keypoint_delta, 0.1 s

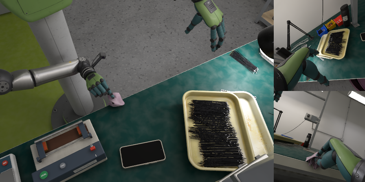R -91 747 441, 63 48 -61, 11 -84 -53, 0, tips 15 30 123, 18 45 124, 6 45 63, -10 43 56, -22 42 51. L 236 514 544, 0 100 0, -71 0 70, 96, tips 15 12 123, 21 -106 124, 4 -106 125, -13 -107 122, -28 -104 102. Camera 783, 2 85 53, 100 -2 0

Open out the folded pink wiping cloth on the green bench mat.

R503515498498498497498498497t500507499i501492497m500500501r500500500l501500501 L500500500
